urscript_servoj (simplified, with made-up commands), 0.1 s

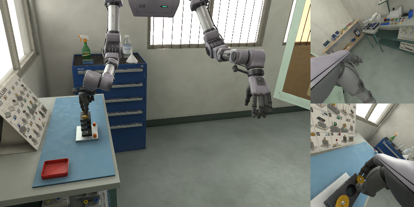R joints 14 0 65 -20 -111 147, 374 -345 140, 0 0 -100, -85 -52 0, 19, tips 15 29 124, 22 64 125, 5 62 124, -12 43 56, -28 40 51. L joints 21 21 78 22 -63 -5, 592 425 269, 0 0 -100, -100 0 0, 96, tips 15 12 123, 26 -105 124, 5 -106 125, -16 -106 122, -40 -102 103. Torso joints 777. Base. Camera 1528 0 703, -91 2 -41, 0 100 3
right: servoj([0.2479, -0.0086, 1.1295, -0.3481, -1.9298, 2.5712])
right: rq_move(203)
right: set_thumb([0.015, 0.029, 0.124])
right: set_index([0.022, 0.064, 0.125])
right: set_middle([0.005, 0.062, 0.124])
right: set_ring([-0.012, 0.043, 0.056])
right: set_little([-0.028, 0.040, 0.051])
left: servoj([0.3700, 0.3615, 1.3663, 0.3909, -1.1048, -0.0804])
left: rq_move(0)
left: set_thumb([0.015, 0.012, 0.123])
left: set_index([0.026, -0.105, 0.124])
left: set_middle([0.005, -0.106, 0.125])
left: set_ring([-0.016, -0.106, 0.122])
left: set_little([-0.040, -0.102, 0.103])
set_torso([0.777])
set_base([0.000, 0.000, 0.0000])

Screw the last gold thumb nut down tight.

right: servoj([0.1807, -0.0394, 1.1946, -0.5002, -1.8324, 2.3337])
right: rq_move(202)
right: set_thumb([0.015, 0.028, 0.124])
right: set_index([0.022, 0.065, 0.125])
right: set_middle([0.005, 0.063, 0.124])
right: set_little([-0.027, 0.040, 0.051])
left: servoj([0.3687, 0.3623, 1.3675, 0.3914, -1.1051, -0.0802])
set_base([0.000, 0.000, 0.0002])
